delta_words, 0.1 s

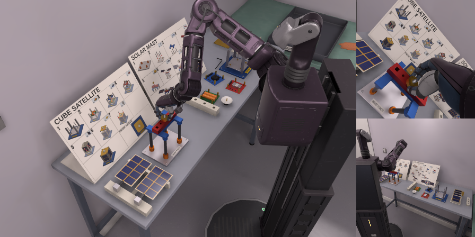R -53 914 905, 0 100 0, -90 0 43, 21, tips 13 22 104, 20 57 105, 5 56 104, -9 34 53, -17 33 48. Base. Camera 1099, 0 71 70, 100 0 0

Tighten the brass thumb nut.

R near 1 cw 8 close 15t503525490i498485495m500488495r500500498l501500498 B500500500
